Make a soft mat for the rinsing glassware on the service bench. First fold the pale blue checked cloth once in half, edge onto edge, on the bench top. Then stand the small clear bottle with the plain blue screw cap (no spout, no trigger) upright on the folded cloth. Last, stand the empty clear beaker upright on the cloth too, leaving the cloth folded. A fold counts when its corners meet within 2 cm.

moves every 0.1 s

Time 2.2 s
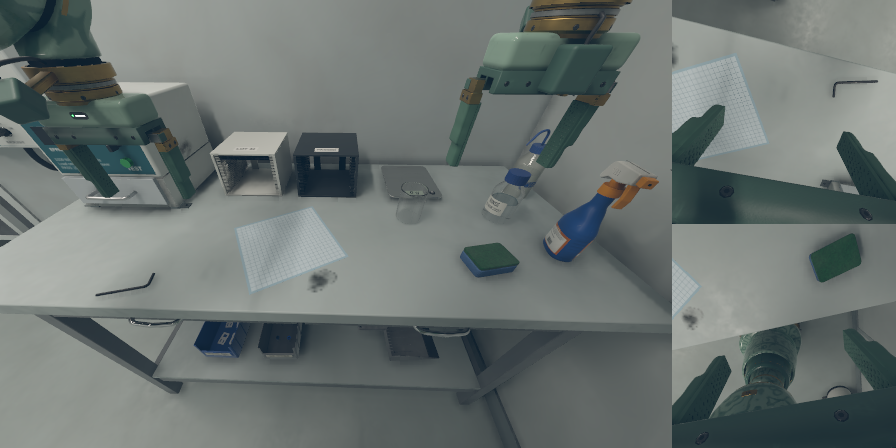C540 R551533321500600499600500498110e601496272 L426545323500600500400500502110e379514273

R500500499500500500491 L500500499500500500485
R493504502500503500500 L506505498500504500500
R483510506500507500485 L516512496500510500481
R471516511500511500500 L525519494500515500500
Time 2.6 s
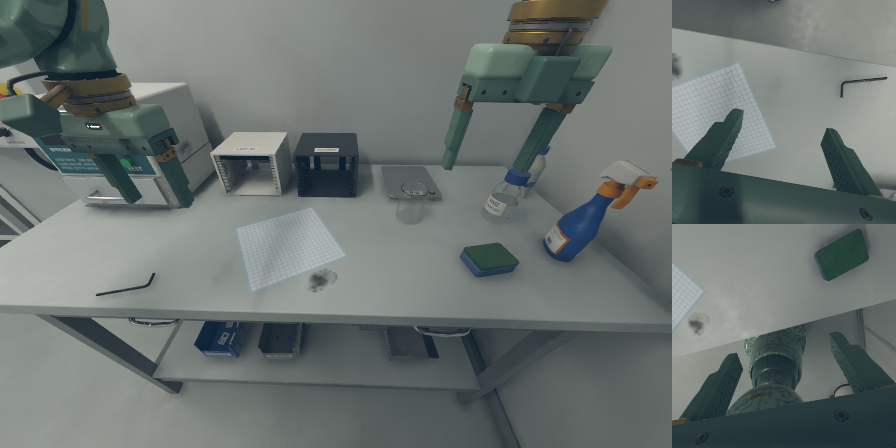C540 R546536323500600499600500490086e599496274 L431548322500600500401500512077e379515275

R462522515500515500485 L529523493500518500485
R458525516501517500500 L528524492500519500500
R456526516501518500485 L526526492500519499488
R457526516501518501500 L524527493500519499500
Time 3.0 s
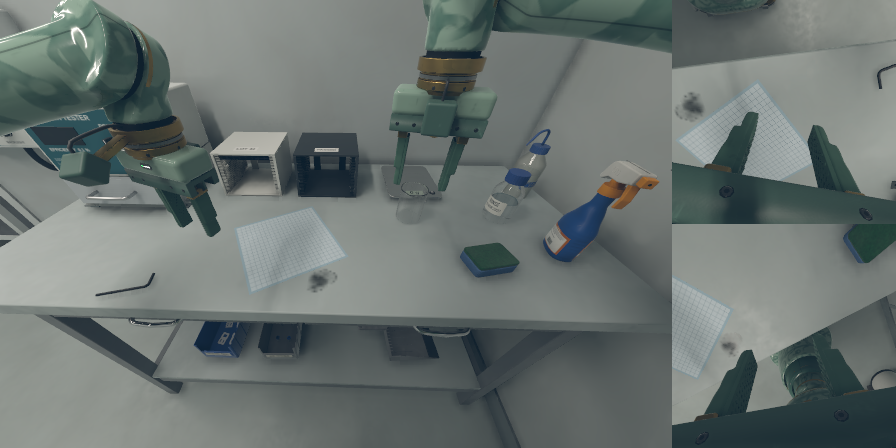C540 R527547330500600499594499466056e587501286 L443560319500600500408500539050e383521281

R457527517501518501488 L522528494500519499490
R460529516501518500500 L520529495500519499500
R464532514501518500492 L517531495500520500494e507526512
R469535512501518501500 L515532495501520500500e507529511
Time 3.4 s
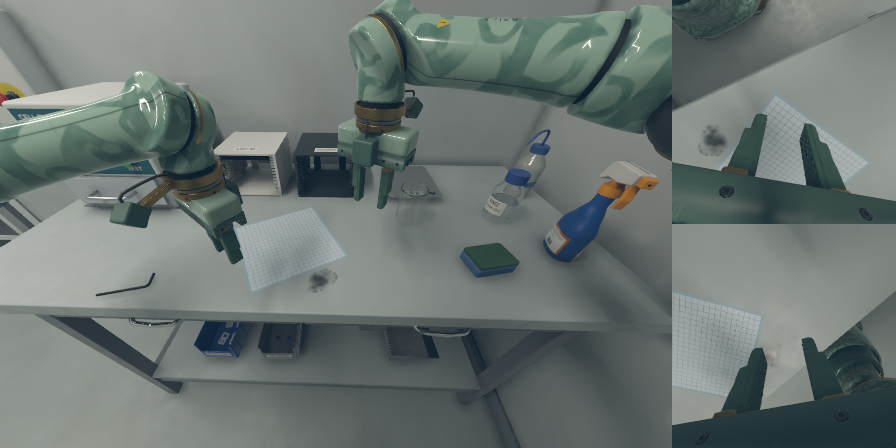C540 R511561336501600499581499442036e572508295 L451573317500600500424500564034e386530287

R474538510501519501496 L512533497501519499497
R479542508501519501500 L510534497500519499500
R483544507501518500500 L507535497500519500500
R489544505501517500500 L505533498500517500500
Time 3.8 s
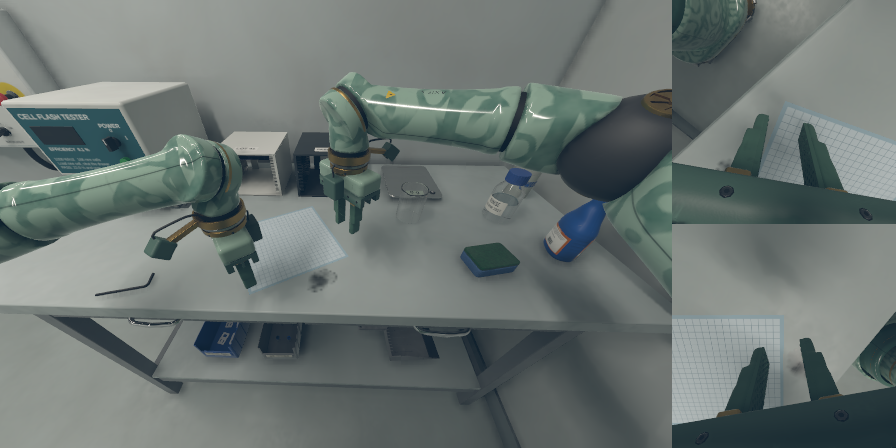C540 R502579339501600499562499422032e563519300 L455589316500600500445500584031e388543289

R494544503501516500500 L502528499500514500500
R497539501501514501500 L501518499501509500500
R499531500501510501500 L501507499501504500500
R500518500501506500500
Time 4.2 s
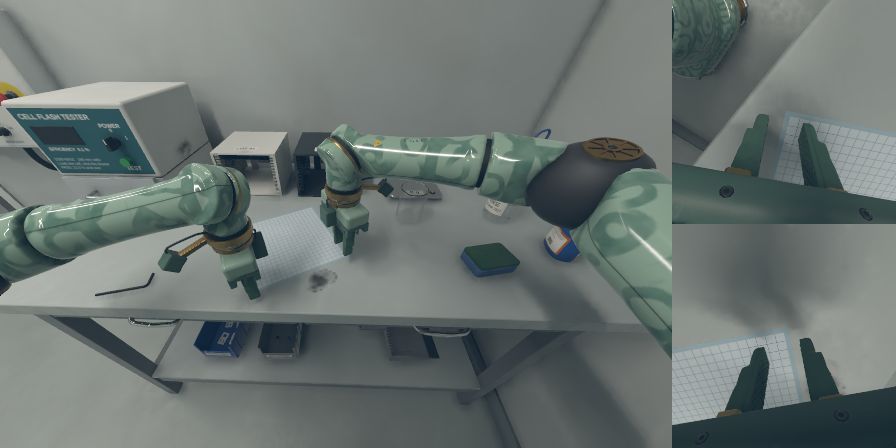C540 R501594340500600500547500412032e562530302 L455595316500600500455500589031e389550289

R500507499
hold
hold
R501499500
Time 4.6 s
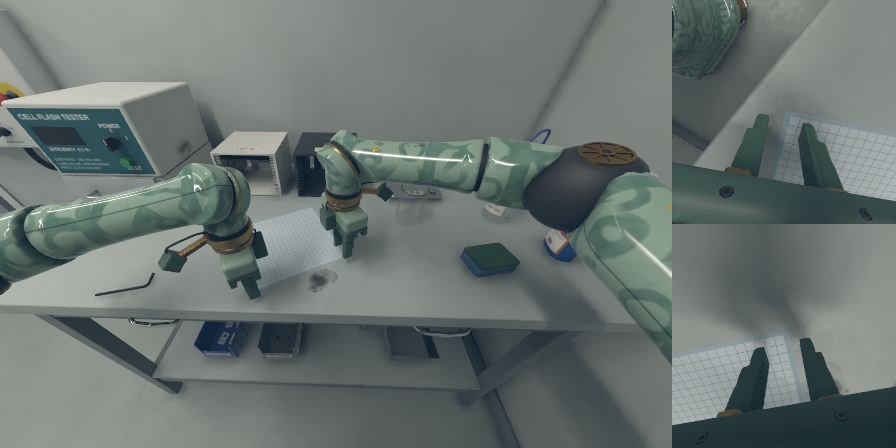C540 R501595339500600500546500411032e562531302 L455595316500600500455500589031e389549289

hold
hold
R501498499
hold
hold
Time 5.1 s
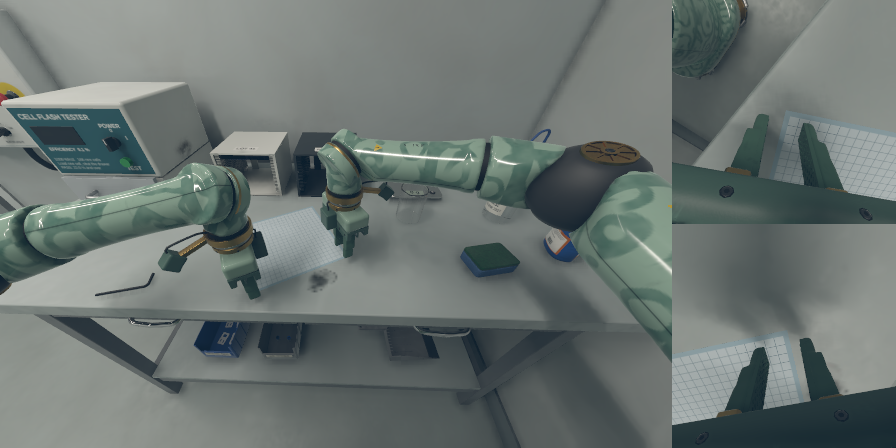C540 R501595339500600500546500411032e563531302 L455595316500600500455500589031e389549289

hold
R500504499 L500503500
R500510497 L500507502500499499500
R500514497 L500510503
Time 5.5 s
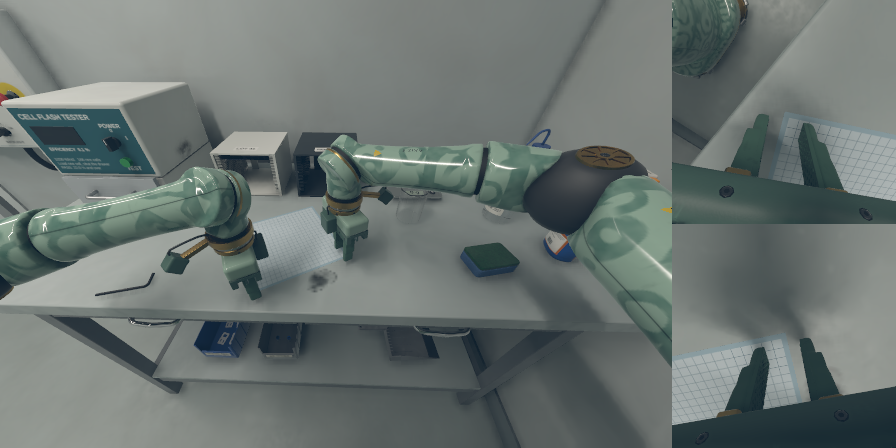C540 R501598339500600500546500411032e563532302 L455597317500600500454500589031e389551289

R500515498500501500500 L500508501
R500513499 L500504499
R500509499 L500501499
R500509499 L500502500
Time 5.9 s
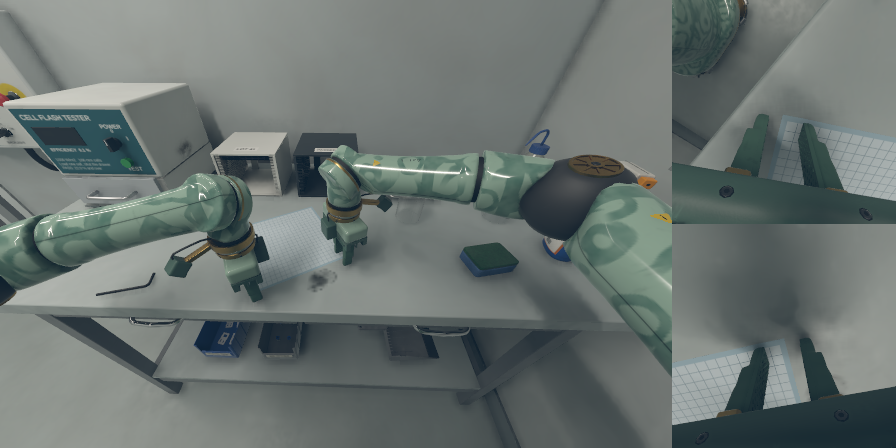C540 R501601339500600501545501411032e563534303 L455599318501600500454500589031e389552289

R500507499
R500506499
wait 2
R500505499498500500492 L500502501499500500493
R500505500 L499502502
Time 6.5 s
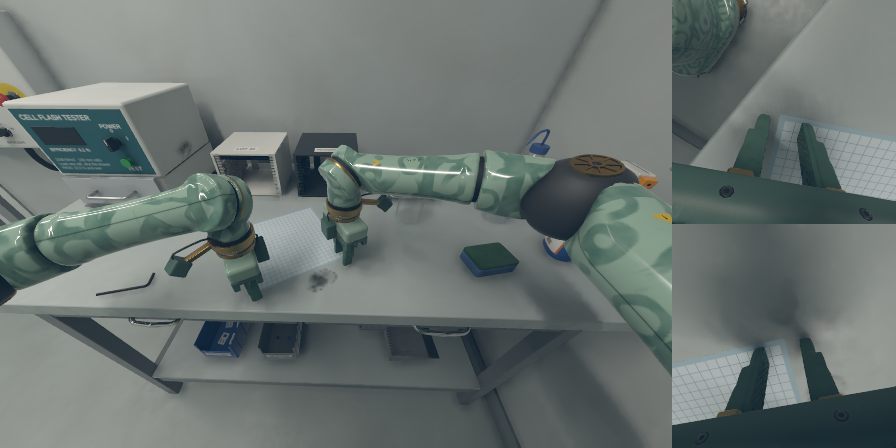C540 R501601339499600501545501411027e563534303 L455599318500600500454500589024e389552289

R499504502499500499491 L499502503500500500494
R499504502 L498502503
R499503503499499500494 L498502503500500500495
R498503503 L498502504
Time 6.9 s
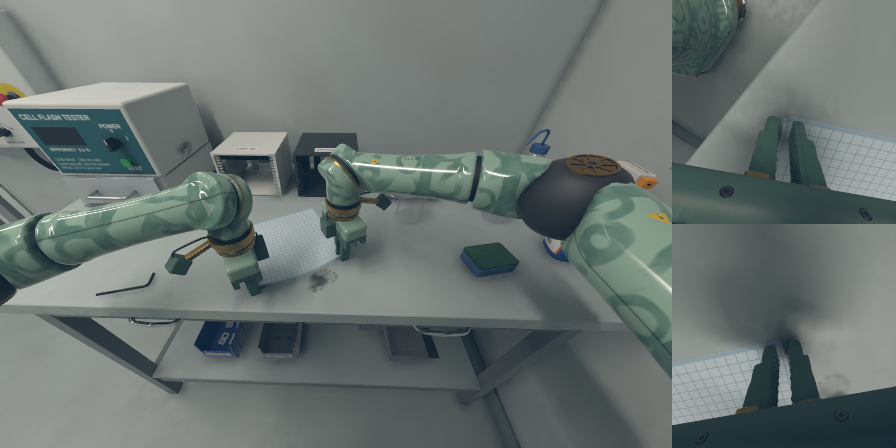C540 R500601340499600500545501411012e562534303 L455599319500600500454500589012e389552289

R498503503499500500497 L498502504500500500496
R498503503 L498502504
R499503503500500499495 L498502503499500500495
R499503504 L498502503
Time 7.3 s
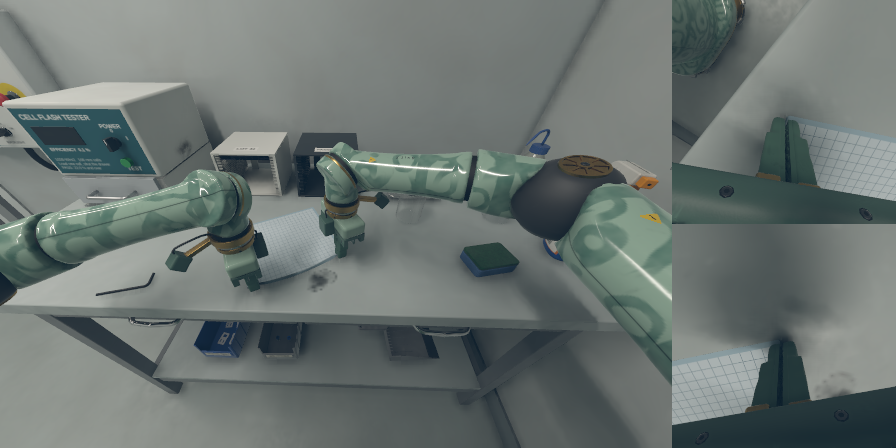C540 R500601341500600500545500411002e560534303 L454599320500600500454500589002e389552289

R499503504 L498502503500500500500
hold
hold
R500502499500501500500 L499501500500501500500
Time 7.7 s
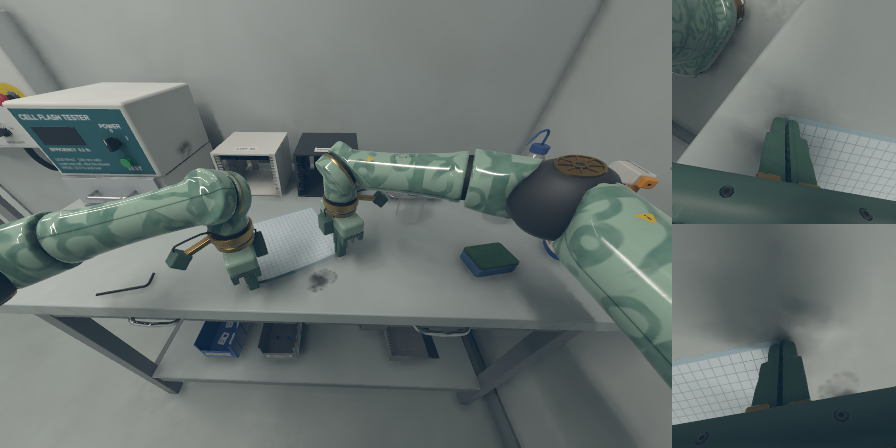C540 R499601342500600500545500411002e559535303 L454599321500600500454500589002e389552289

R499497490500504500500 L497496495500503500500
R497491479500506500500 L495490490500506500500
R497485470500508500500 L493485485500509500500
R497483467500510500500 L492483483500510500500
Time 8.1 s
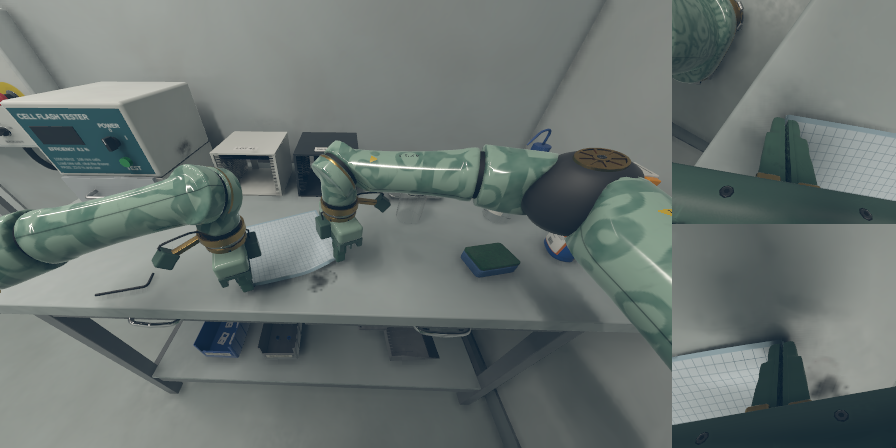C540 R499597334500600501538501407002e563532302 L452595317500600500461500592002e386550287

R497482467499510500500 L492482483499510500500
R497481468499510500500 L493481484499509500500
R497480468499509500500 L493479485500509501500
R497477469500509500500 L493477485500509501500
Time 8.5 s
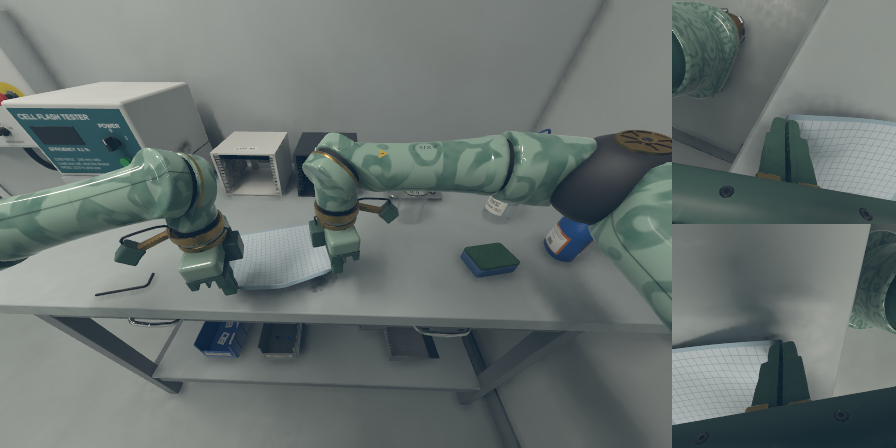C540 R497589320499600500524501403002e567527301 L449587310500600500475500597002e382545283

R497476470500509500500 L493476486499509500500
R497477472499508500500 L493477487499508500500
R498480476499507500500 L494480489500507500500
R499484482499506499500 L496485491500505501500
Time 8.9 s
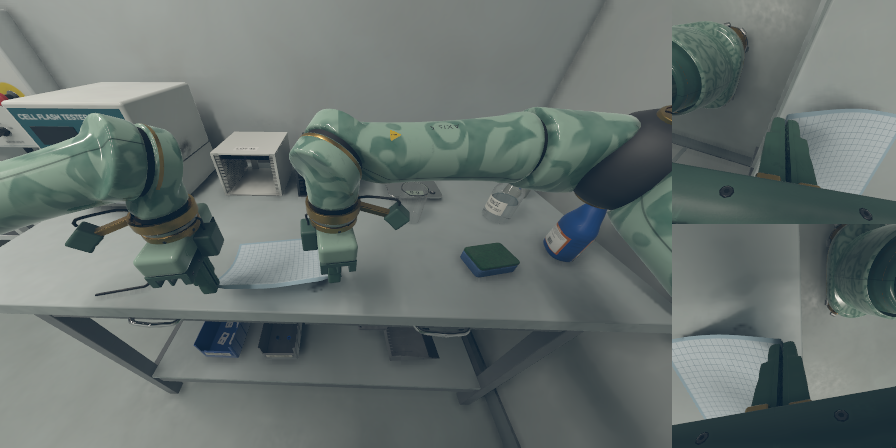C540 R496579309499600501512501401002e568522300 L446577304501600500487500599002e379538280

R499491490 L498492494499503501500
hold
R500500499
hold
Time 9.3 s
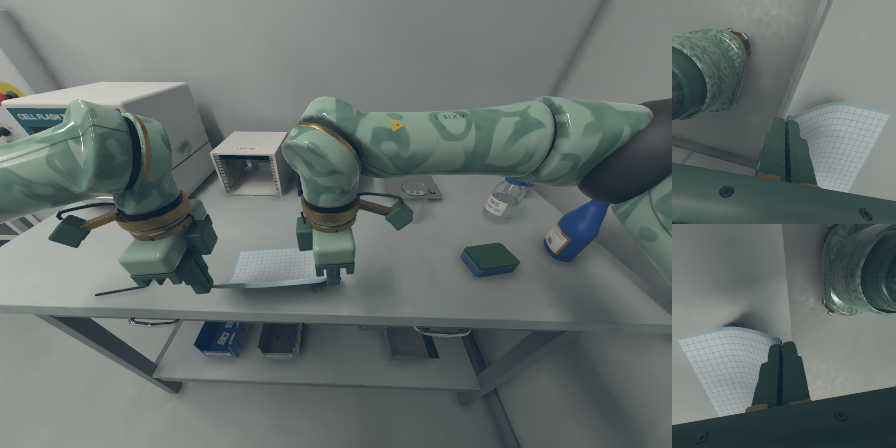C540 R496577306500600500510500400002e568520300 L445575303500600499490501599002e378537280

hold
L500499500
hold
hold
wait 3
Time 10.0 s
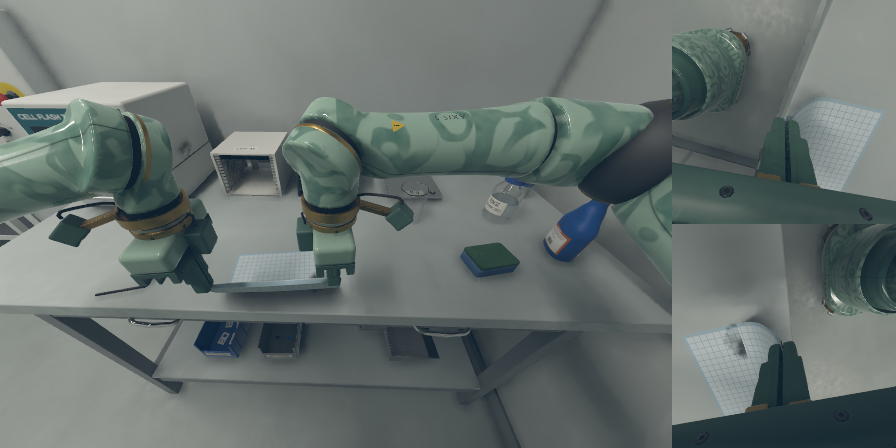C540 R496577306500600500510500400002e568520300 L445575303500600500490500599002e378537280

R499501511499500500500 L499501511498500500500
R498502522496500500500 L499503523496500499500
R497504531494500500500 L498505532495500499500
R497504535494500500500 L497505536495500500500
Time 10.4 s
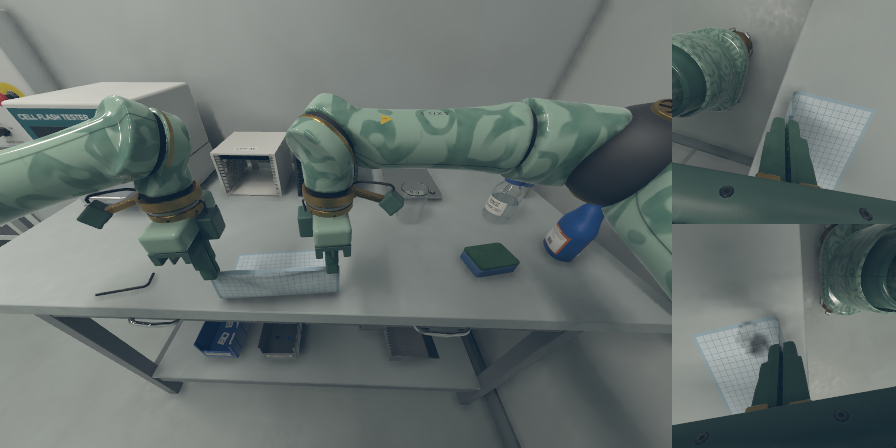C540 R495578314500600494510494401002e565521300 L445576312501600494489506599002e381538283

R497505536494500500500 L497506538494500500500e516509515
R497508535494500500500 L498508537494500499500
R497513533495500500500 L498513534495501499500
R497517530495500499500 L497518530495501500500
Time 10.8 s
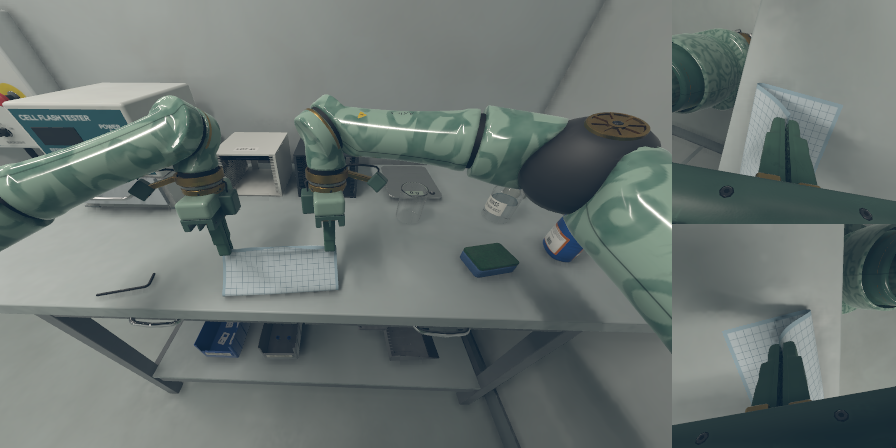C540 R494583330501599484510484402002e555525301 L443581328502599484490516598002e389542290

R498520526496500499500 L498520526496500500500
R498521521496500500500 L498522521496500500500
R498522518496500500500 L499522519497500499500
R497522518497500500500 L499522518497500499500
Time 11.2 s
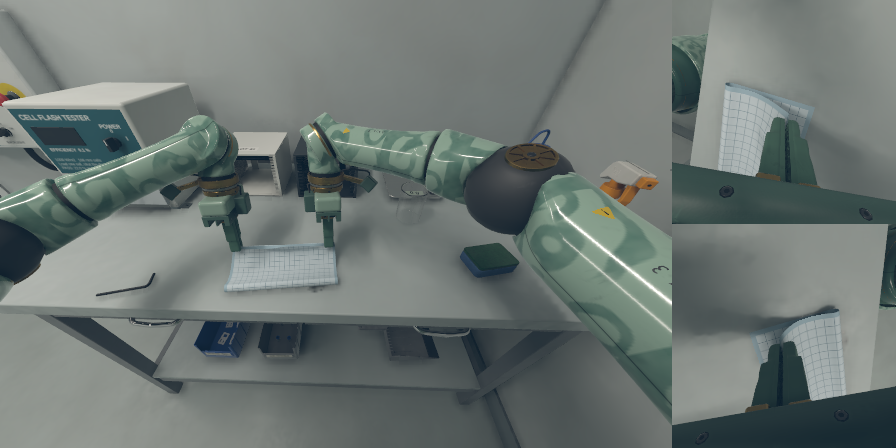C540 R493592340502597476510476403002e542532301 L442590338503597477491523597002e396548294

R497519517498500500500 L499519516498500500500
R498515513 L499514513
R499508506 L500507507
hold
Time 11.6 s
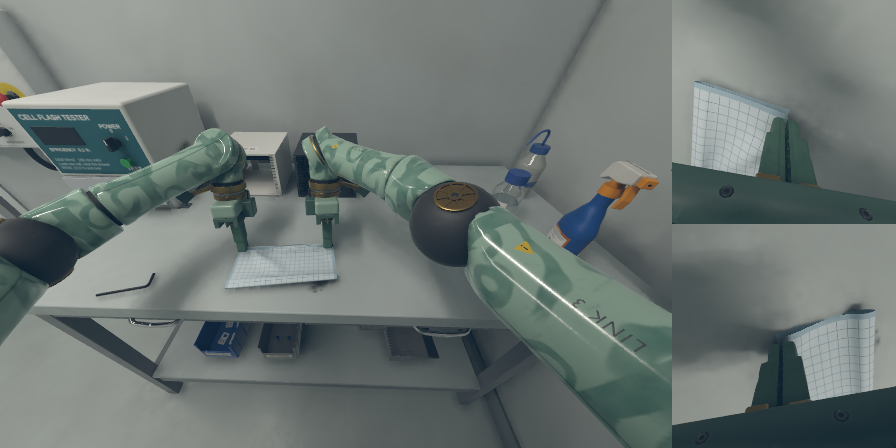C540 R492599345502597474509474404002e529540298 L442596343503597475491525596002e401551296

L501500499500500500500
hold
L500500499
hold
L500499499
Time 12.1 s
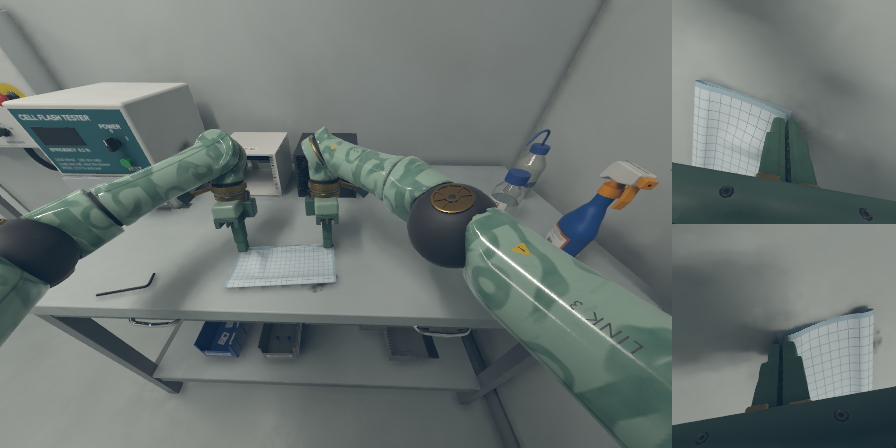C540 R492599345502597475510475404002e529540298 L442597343503597475491525596002e400551297

hold
R499500499 L500499499
hold
hold
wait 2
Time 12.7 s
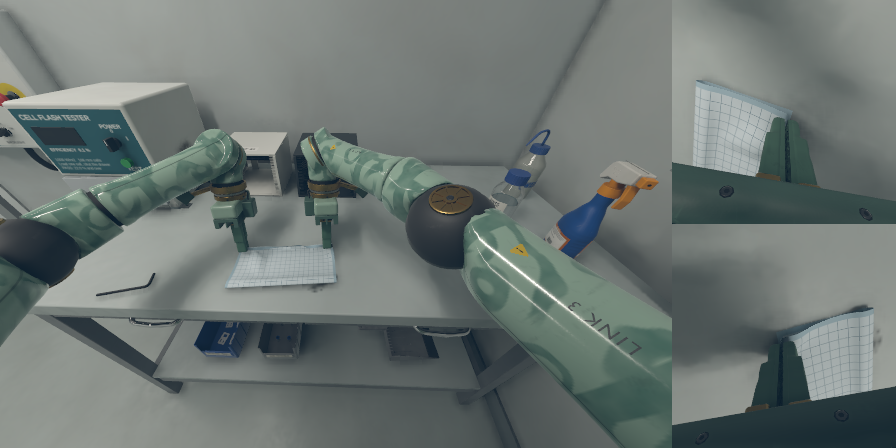C540 R492599345502597475510475404002e529540297 L442597343503597475491525596002e400551296

R501499500500500500520 L500499499500500500520
hold
hold
hold
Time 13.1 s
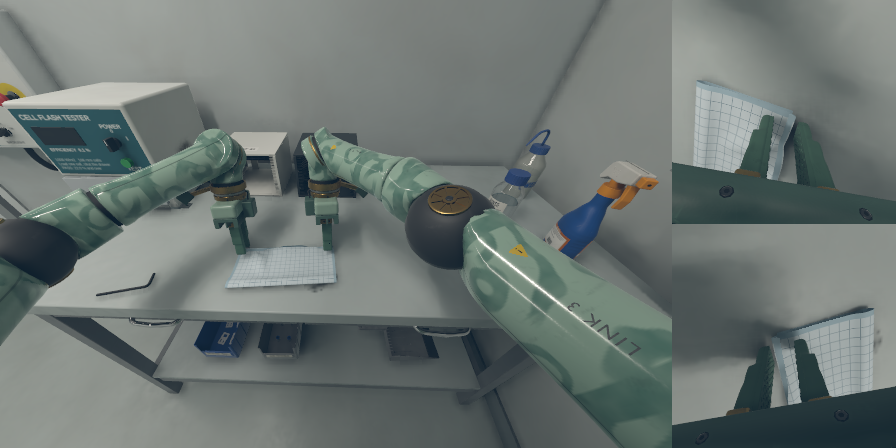C540 R492599345502597475510475404022e528540297 L442596343503597475491526596022e400551296

hold
hold
R502492499501499499500 L500493499
R505480500502496498500 L500481497
R510467502503494498500 L498467495
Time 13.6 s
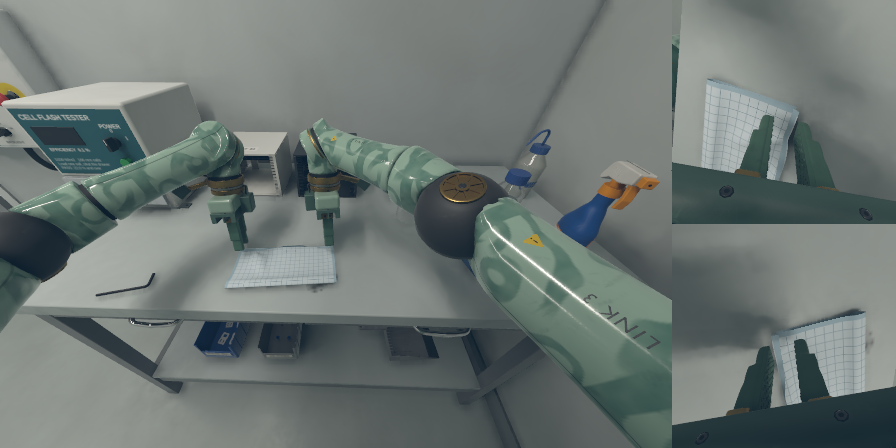C540 R493593346505597477513476404022e531537298 L442591342503597475491525596022e400549296

R514456503504492497500 L493458492
R520452504505490496504 L484458490
R527454505506489496500 L470465489e479466486
R536461507506489496505 L460476488e474469480
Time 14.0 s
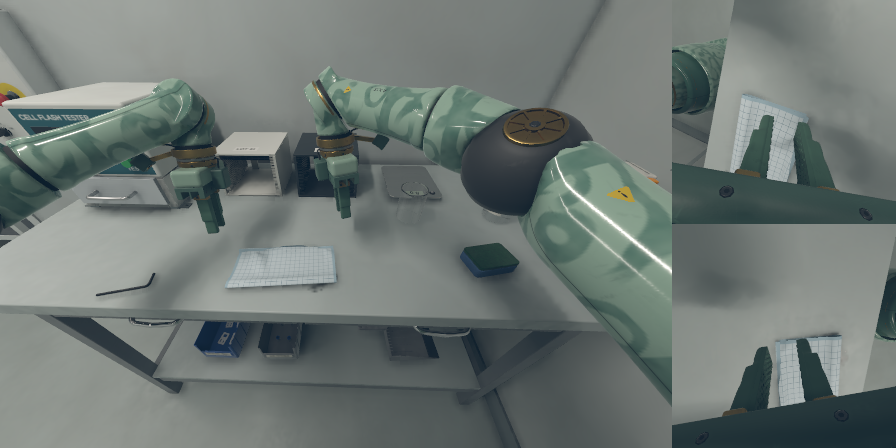C540 R503573349512598487527484405031e539522298 L432575338503597476491525596022e393535293

R543468509506489496500 L453486489499500500500e473481477
R548476510505490496506 L451493489e475492478
R551484510505490496500 L451496490e477495478
R553489511505490495507 L457497491e482496482
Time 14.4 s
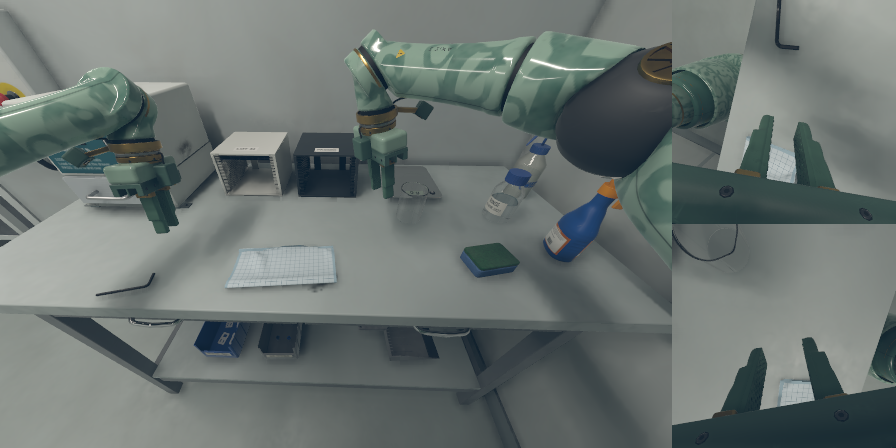C540 R525564353519598498541490409044e556511297 L411572334503597475491525596022e382530283

R553491511505491496500 L469498493e488496487
R553492511505491496506 L481499495e493497492
R554493511505491496500 L492499498e498498498
R553492511505491496506
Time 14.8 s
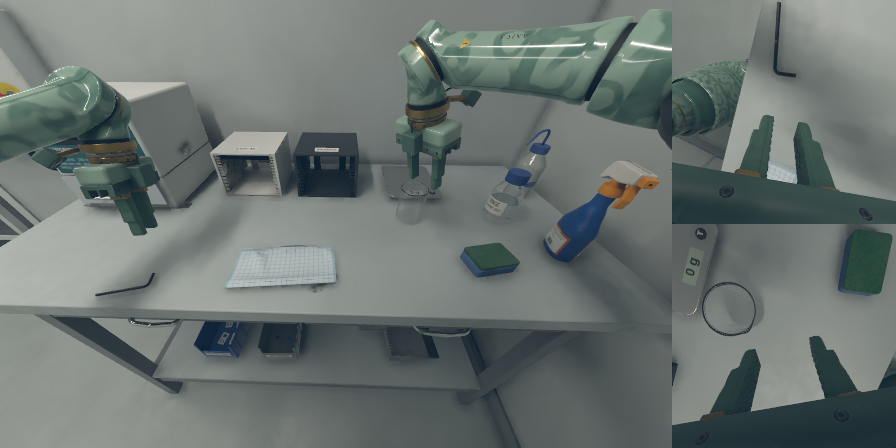C540 R548561359524597509553494415056e573508294 L404571332503597475491525596022e378529278

R553491510505491496500
R552492510505490496506e533500489
R552492511505491496500e531503489
R553492511505491496507
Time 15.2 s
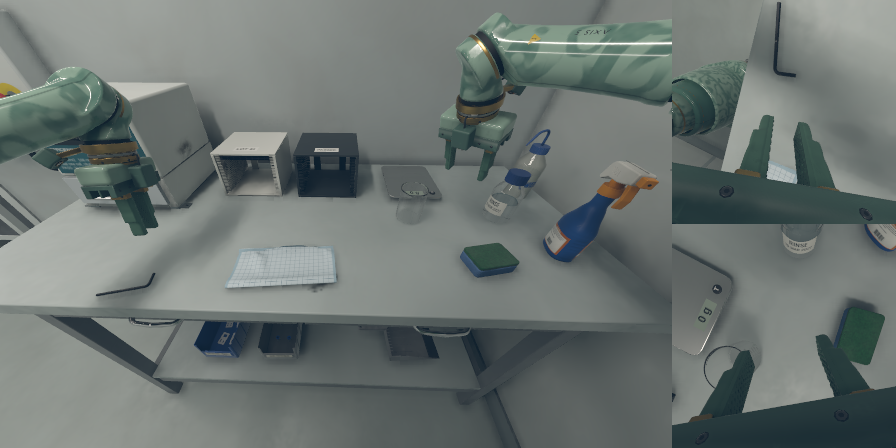C540 R571558364528594520564497423069e587507289 L404572332503597475491525596022e378529278

R553492511505491496500
R552492511505491497506
R552492511506490496500 L500499499
R551496513506490496505
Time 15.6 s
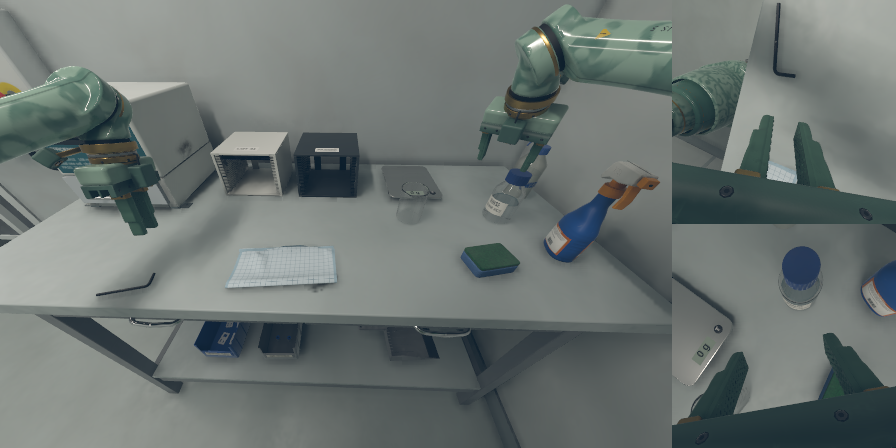C540 R588555368528592528572499431080e598509284 L404572332503597475491525596022e378529278

R500499500500500500500
R503498500
hold
hold
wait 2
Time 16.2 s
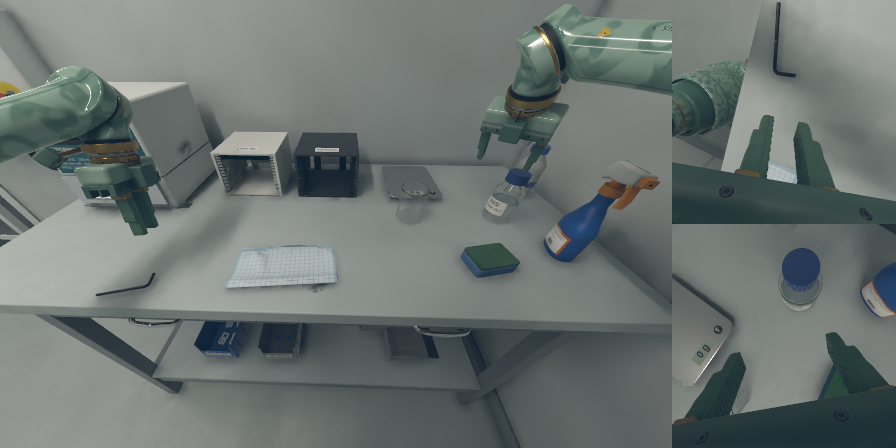C540 R589555368529591529572499431079e598508284 L404572332503597475491525596022e379529278

Re497494498
Re493487497
Re491485497
R499499499e491485496
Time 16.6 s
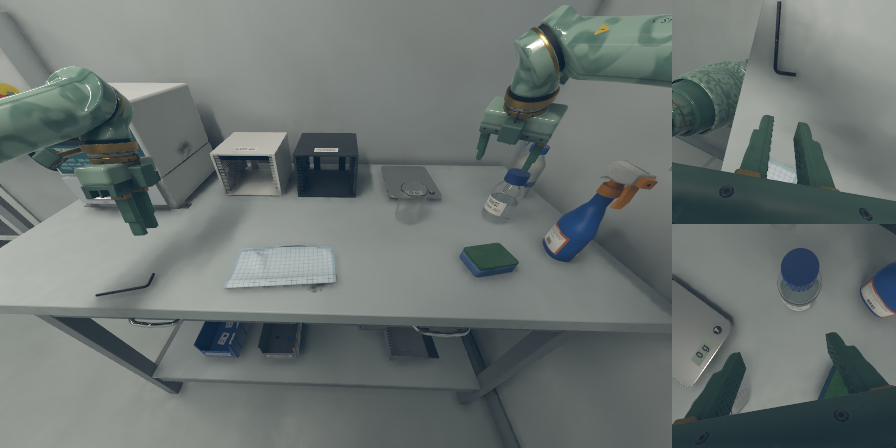C540 R589555368529592529572499431079e595504283 L404571332503597475491525596022e378529278

Re490485496 L500500500
hold
L501499499
hold
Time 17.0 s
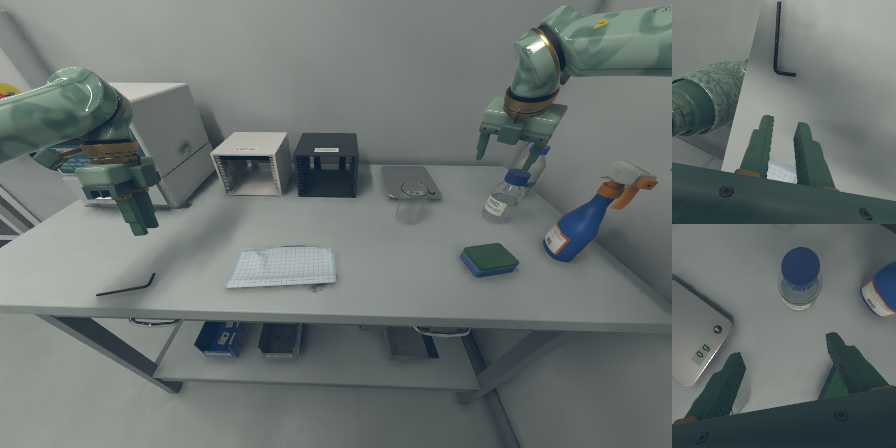C540 R589555368528592528572499431079e593501282 L404572332503597475491525596022e378529279

hold
hold
R506502503502507497460
R513504507504513494460e493507509
R515506509505516492465e493513512
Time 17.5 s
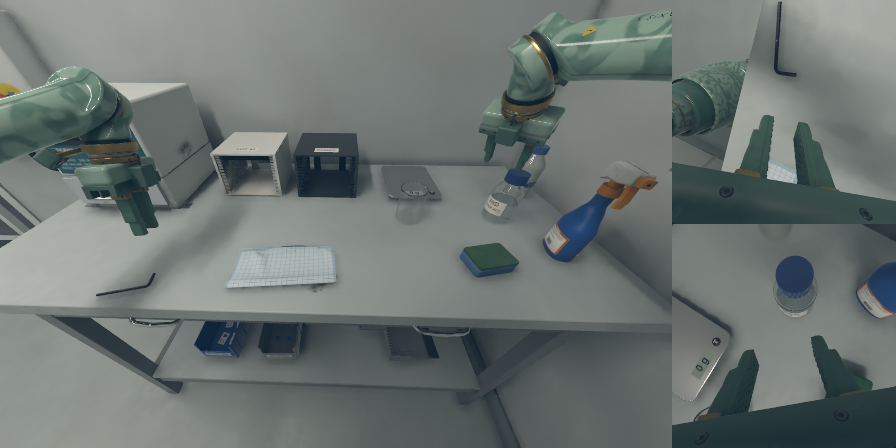C540 R592556370535589528565498424039e591502284 L404572332503597475491525596022e378529279

R515506509505517492510e493516512
R515505508505516492500e492517514
R515505508505516492517e489518515
R516506507505516492500e488519515
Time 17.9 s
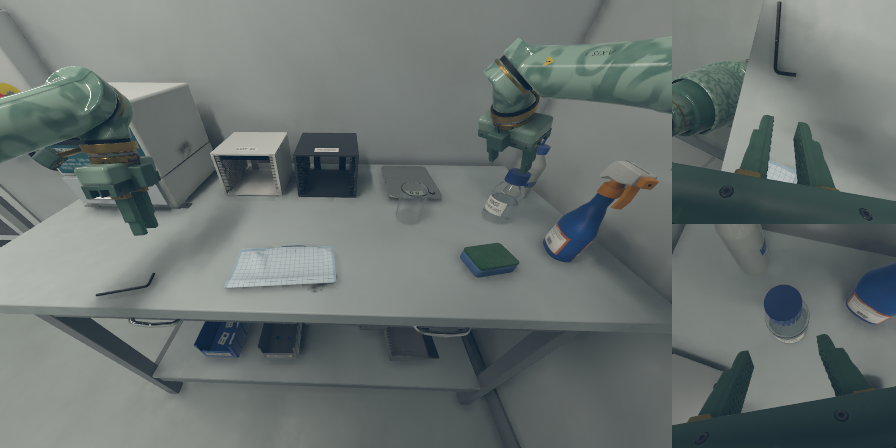C540 R598559374552582523544498410066e587509290 L404571332503597475491525596022e378529279

R515506508504516493514e482519516
R514505507504516493500e478518515
R512504506504514493500e478520514
R507502503503508495500
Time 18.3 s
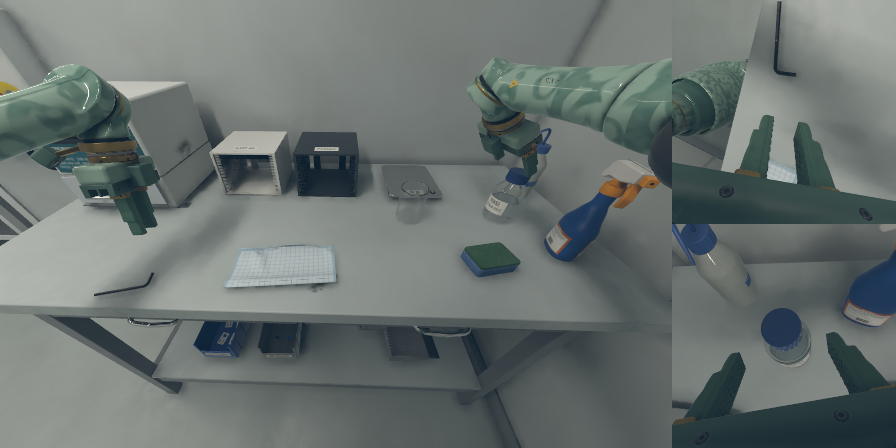C540 R604561376564575514522499402080e579517296 L404571332503597475491526596022e378528278

hold
hold
R500499500
hold
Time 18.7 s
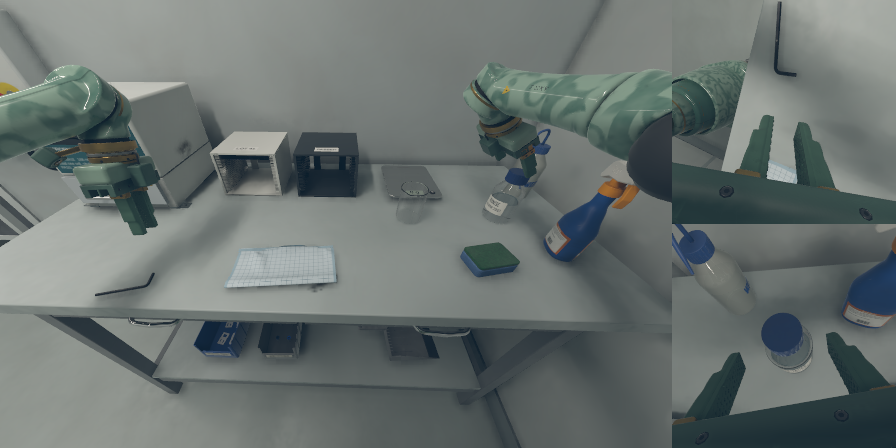C540 R605561377566574514520500402080e578518297 L404571332503597475491525596022e378528278

hold
R506506500
R512513502500500501495
R515517503
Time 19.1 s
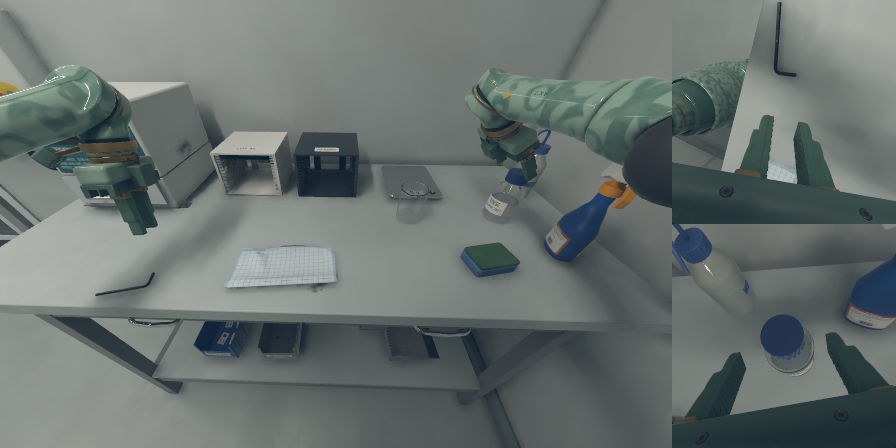C540 R608564377565574514520500402075e579521298 L404571332503597475491525596022e378529278

R515518503500500500496
R514516502
R512512502
R507506501
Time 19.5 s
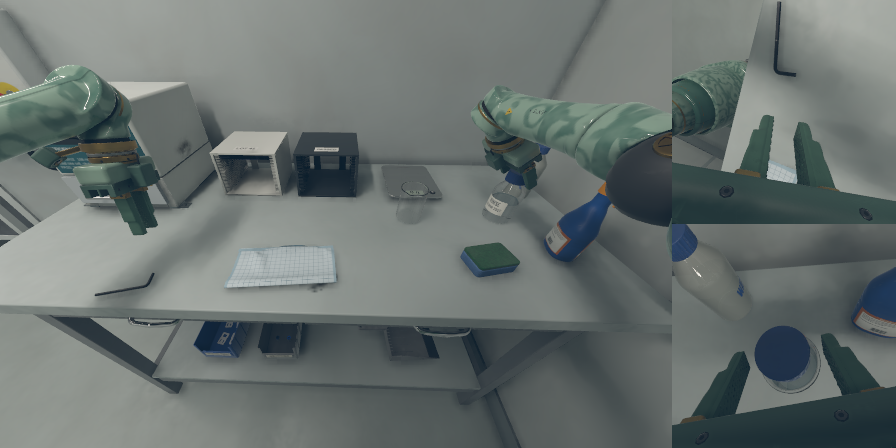C540 R613571378565574513520500402071e580526299 L404571332503597475491525596022e378528278

R502501500
hold
R500499499500500500466
hold
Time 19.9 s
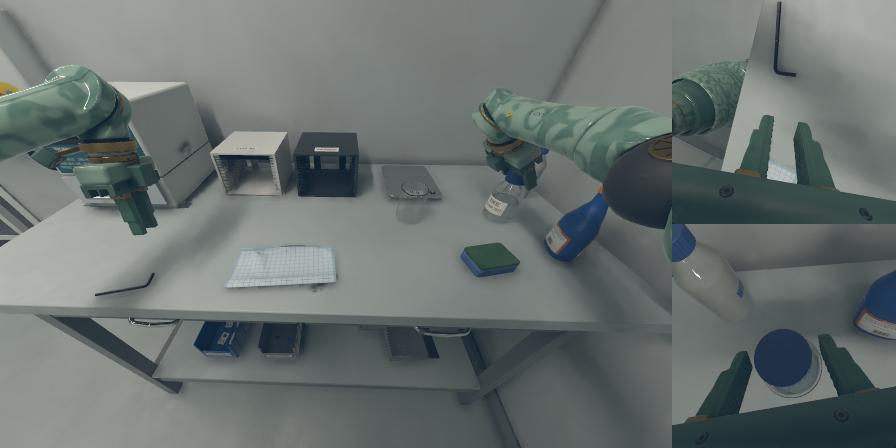C540 R614572379566574513520500402051e580527299 L404571332503597475491525596022e378528278

hold
hold
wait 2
R499498499
R499488499
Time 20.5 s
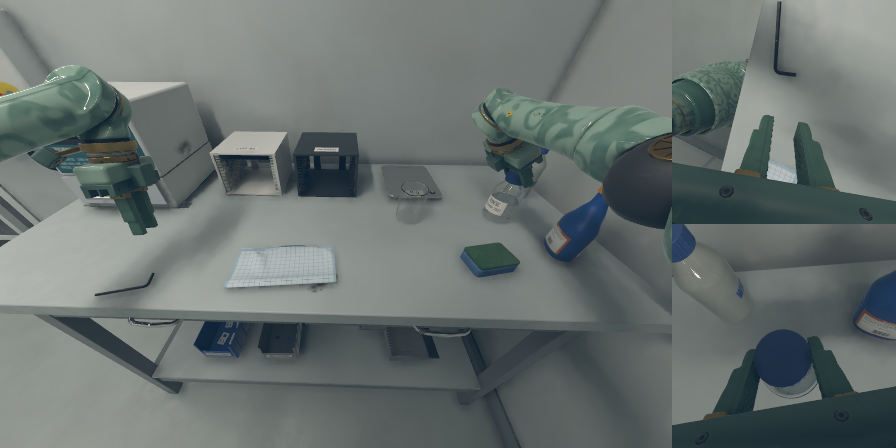C540 R614572379566574513520500402046e580526299 L404571332503597475491525596022e378528278

R500476499
R500470499
R499473498
R499484499
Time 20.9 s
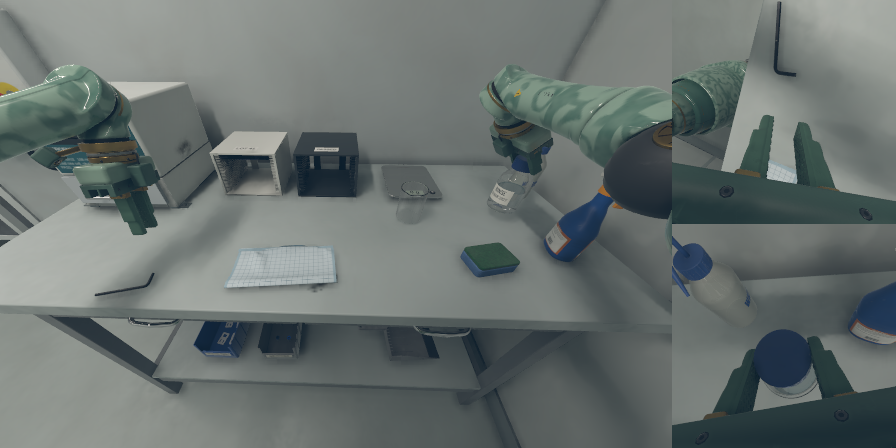C540 R614562379565575513520500402046e577523299 L404571332503597475491525596022e378528278

hold
hold
R500497499
hold
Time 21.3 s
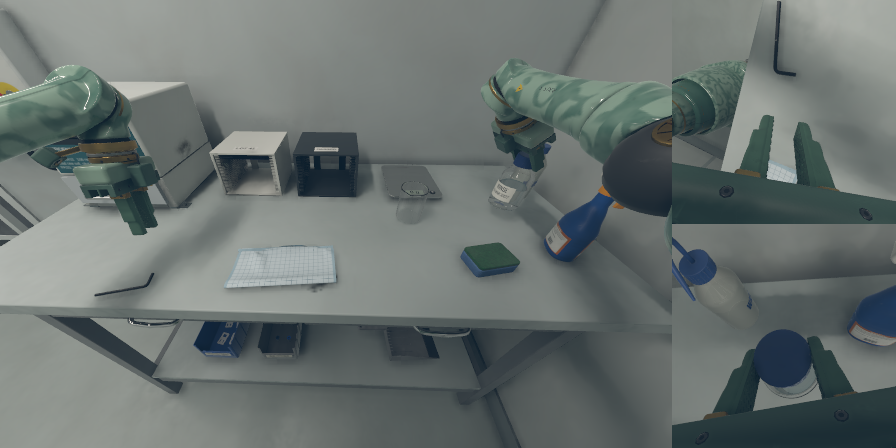C540 R614561379565575513520500402046e576523298 L404571332503597475491526596022e378528278

hold
hold
R489490500
R477480501
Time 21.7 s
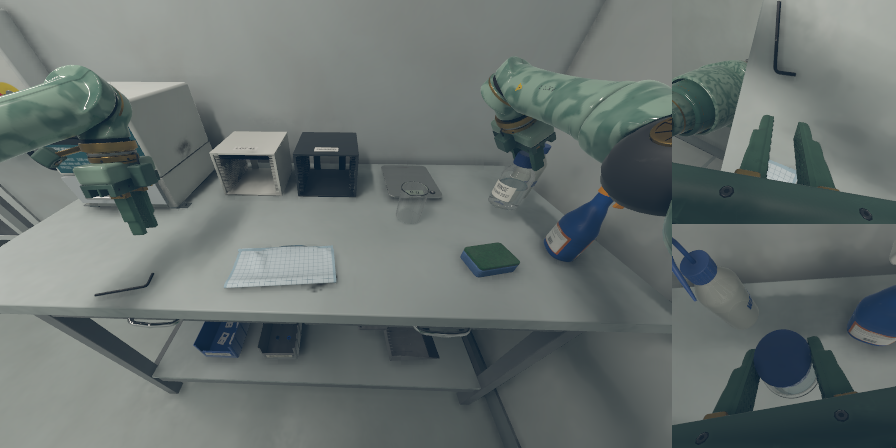C540 R612560379565575513520500402046e575522299 L404571332503597475491525596022e378528278

R465471501
R459469500500499500500
R455470499500496500500
R453474496500494499500
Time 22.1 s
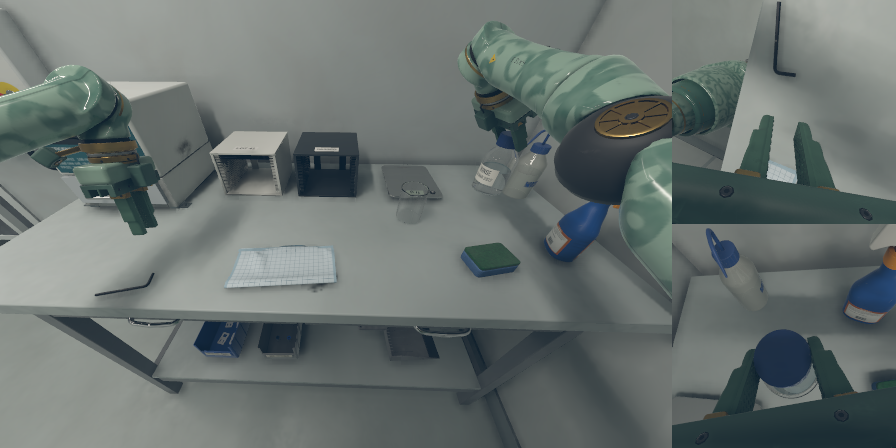C540 R596548379565575515523500403046e563518299 L404571332503597475491526596022e378528278

R451480491500491499500 L500499499
R449486487500488500500
R449492484500485501500e518473486
R449496482500484501500e515479487
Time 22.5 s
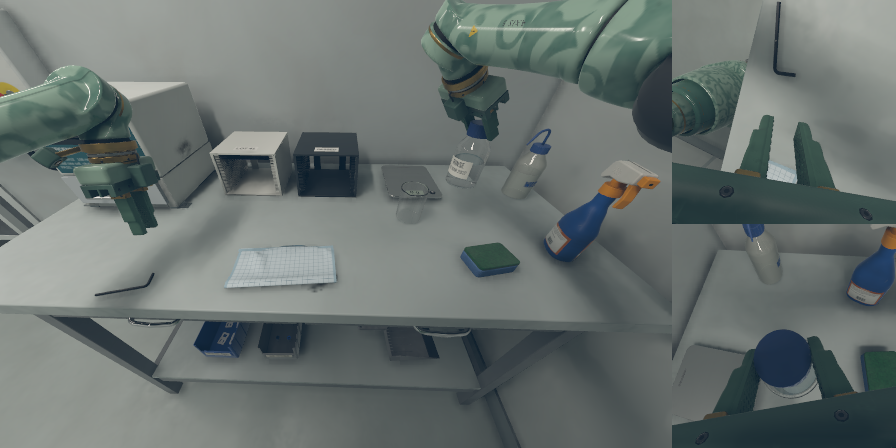C540 R574542375562574526539500408046e568505294 L404571332503597475491526596022e378529278

R449498482500483500500
R448499482500482500500
R448499482500482500500
R448499481499482500500
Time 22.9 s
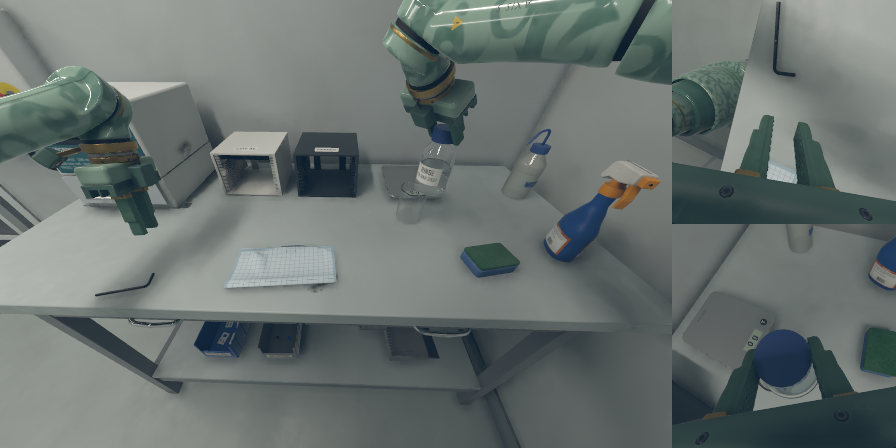C540 R551542368553574542562500421046e570498289 L404571332503597475491526596022e378529278

R447498481499482500500
R447498481500482500500
R447499481500482500500
R447499480500482500500
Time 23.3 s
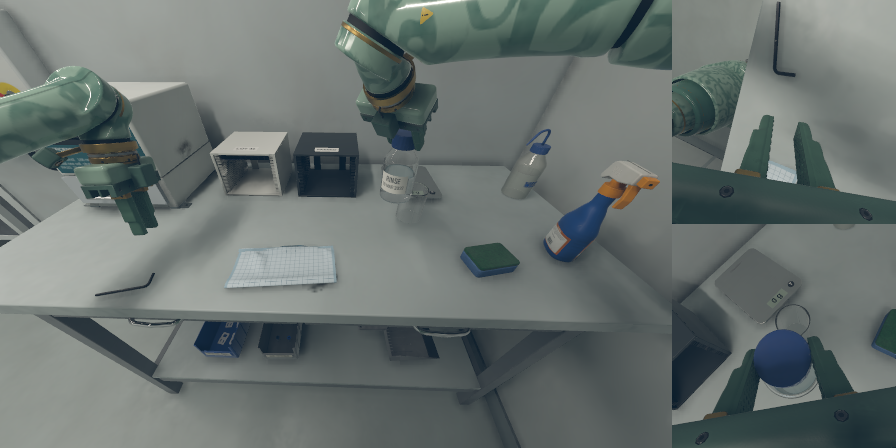C540 R528541360540574554581499441046e565495288 L404571332503597475491526596022e378529278

R447498481500483500500
R447498481500482500500
R447499480500482500500
R447499480500482500500
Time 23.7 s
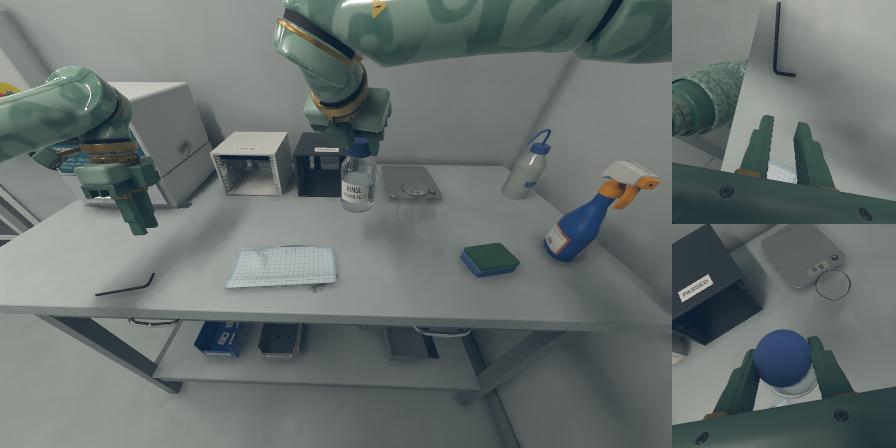C540 R505541352525574562593499464046e558494288 L404571332503597475491526596022e378529278

R447499480500482500500
R447500480500482500500
R448504481500482500500
R449509481500481501500e480512506
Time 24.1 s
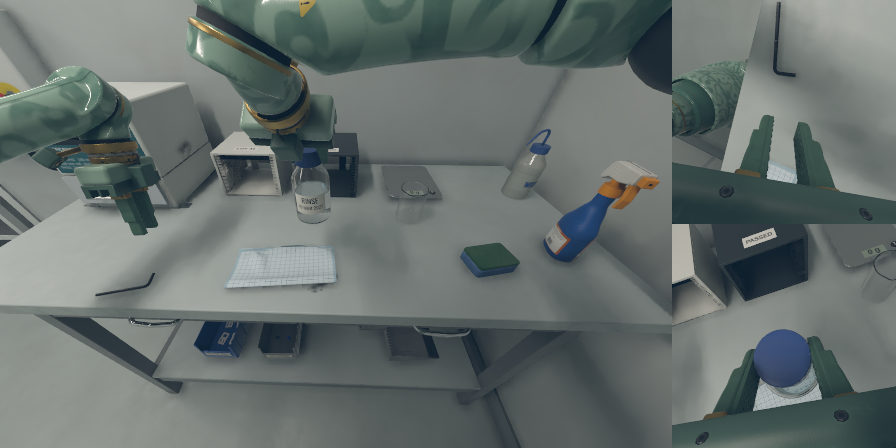C540 R482542344507574566599499490046e548495287 L404571332503597475491525596022e378529278

R451516482500481501500
R454523483500481500500
R458529484500482500500
R462534485500483500500
